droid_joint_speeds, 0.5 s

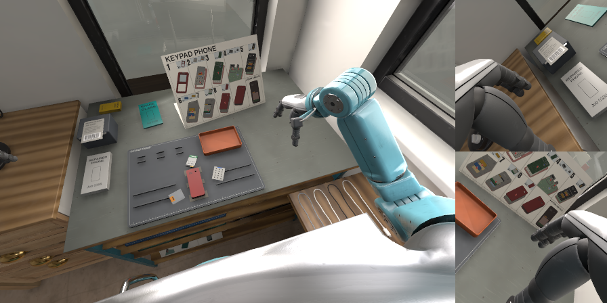R joints 14 34 -4 130 29 -97 24, 420 -294 229, 0 0 -100, 100 0 0, 96, tips 15 -12 123, 21 106 124, 4 106 125. L joints 10 54 7 110 51 -80 13, 450 433 244, -1 0 -100, -100 0 1, 96, tips 15 12 123, 21 -106 124, 4 -106 125. Torso joints 460. Base. Camera 101 -24 646, 55 -16 -82, -28 -96 0

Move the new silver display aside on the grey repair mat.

[0.00, 0.00, 0.01, -0.02, 0.01, 0.02, -0.01, 0.00, 0.000, 0.000, 0.000, 0.000, 0.000, 0.000, 0.000, 0.000, 0.000, 0.03, 0.00, -0.03, 0.00, -0.01, -0.01, 0.01, 0.00, 0.000, 0.000, 0.000, 0.000, 0.000, 0.000, 0.000, 0.000, 0.000, 0.000, -0.005, 0.003, 0.004]
